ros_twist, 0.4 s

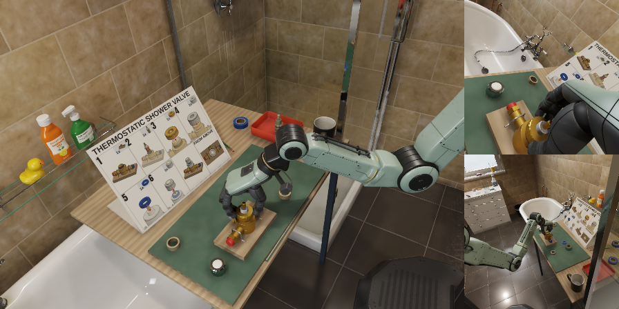R 640 291 922, 0 1 -100, 95 32 0, 41, tips 19 25 148, 31 85 150, 8 86 150, -14 51 67. Camera 342 872 1691, 36 -67 -65, -91 -41 -9

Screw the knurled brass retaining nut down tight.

twist: {linear: {x: 0.000, y: -0.001, z: -0.001}, angular: {x: 0.00, y: 0.01, z: -1.39}}
gripper: {position: 0.026}
thumb: {thumb_x: 0.000, thumb_y: 0.000, thumb_z: 0.000}
index: {index_x: 0.000, index_y: 0.000, index_z: 0.000}
middle: {middle_x: 0.000, middle_y: 0.000, middle_z: 0.000}
ring: {ring_x: 0.000, ring_y: 0.000, ring_z: 0.000}
